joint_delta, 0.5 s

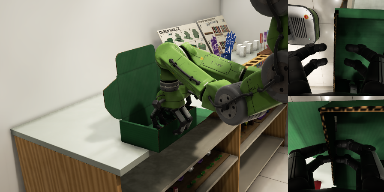R joints -15 6 26 78 132 121 59, 560 -97 827, 23 -5 -97, -4 100 -7, 0, tips 16 -10 128, 18 4 128, -18 2 127, -18 -13 128. L joints -19 -11 54 66 126 139 -31, 471 60 844, 1 0 -100, 100 5 1, 37, tips 18 26 131, 18 -27 131, -18 -26 131, -18 26 130. Torso joints 706. Base. Camera -118 853 1297, 63 -71 -31, -76 -64 -7

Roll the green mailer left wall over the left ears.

R499500498498498497501500t504516487i494474473m494477479r493526479 L500500500500500500500485t500494500i500510500m500510500r500491500 B500500500
